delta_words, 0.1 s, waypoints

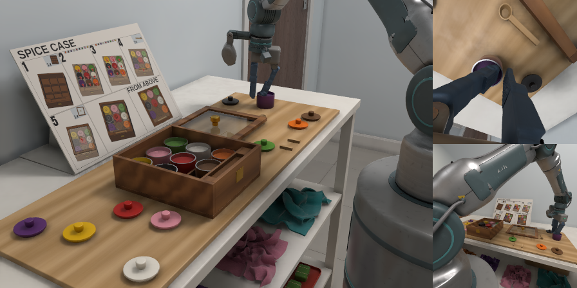R 119 418 1318, -6 100 1, -99 -6 14, 13. Base. Camera 1270, 0 41 91, 100 0 0

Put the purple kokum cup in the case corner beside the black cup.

R down 6 tipaway 0 B500499500
